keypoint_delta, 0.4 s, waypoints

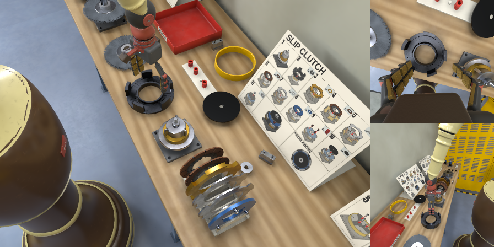R -121 840 712, 1 100 0, 73 -1 -68, 113. Base. Camera 962, 0 84 54, 100 0 0

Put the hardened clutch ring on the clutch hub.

R488538516496499503503500498
